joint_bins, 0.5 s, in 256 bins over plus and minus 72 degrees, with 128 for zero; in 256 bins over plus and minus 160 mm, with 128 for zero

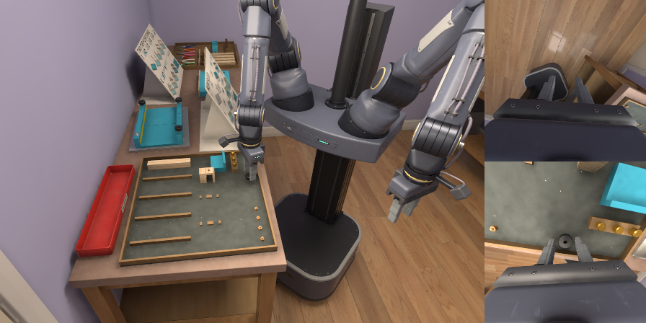R joints -30 54 -19 114 -11 20 57, 393 -87 34, 0 0 -100, -48 -88 0, 39. L joints 26 21 2 113 -29 42 -118, 378 371 141, 0 0 -100, 91 -42 0, 39. Torso joints 586. Base. Camera 1025 400 713, -61 -50 -62, -64 77 0

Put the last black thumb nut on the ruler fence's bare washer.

129 131 128 127 128 126 128 47 128 128 128 128 128 128 128 91 128 128 128 128
